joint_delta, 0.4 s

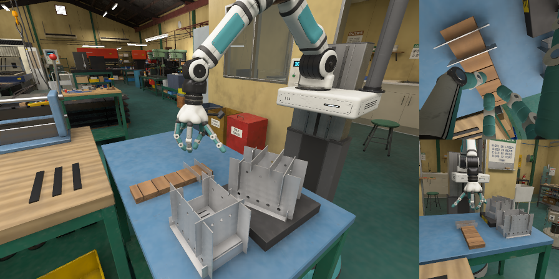R joints 11 40 96 4 38 -26, 647 -107 147, 12 2 -99, 97 19 12, 24, tips 0 -20 147, 113 -37 129, 12 16 147, -12 16 146, -112 -36 130. Torso joints 799. Base. Camera 979 422 427, -57 -73 -38, -79 62 0

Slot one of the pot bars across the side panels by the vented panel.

R527557510484436618501t500500500i500500501m501500500r500500500l499500499 B500500500
